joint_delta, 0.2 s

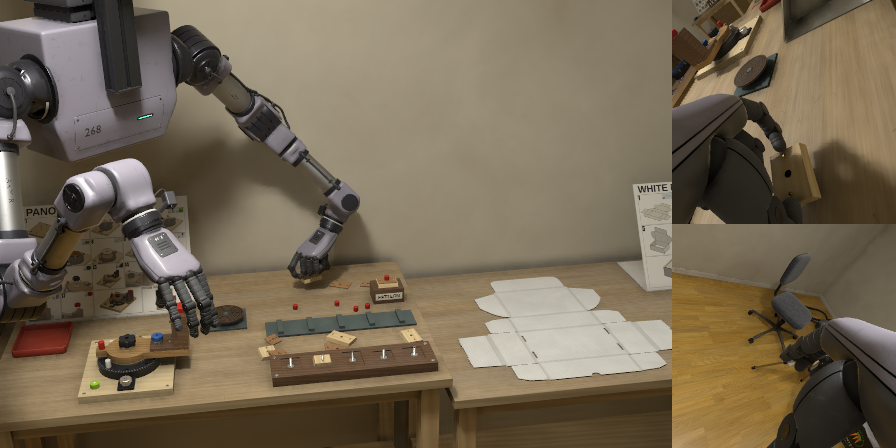R joints 19 17 123 -164 104 -171, 488 -203 1242, 0 0 -100, 100 0 0, 96, tips 15 -12 123, 26 105 124, 5 106 125, -16 106 122, -40 102 103. L joints -28 49 60 95 -75 -146, 49 558 875, 0 1 -100, 19 98 0, 27, tips 15 -18 109, 24 -78 110, 5 -44 69, -11 -40 61, -27 -38 56. Torso joints 783. Base. Camera 1451 -934 1879, -61 69 -38, 76 65 -2

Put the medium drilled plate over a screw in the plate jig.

R501501500500500500500 L452549597579551610485t501491498i499510497m500500497r500499497l500500498 B500500500
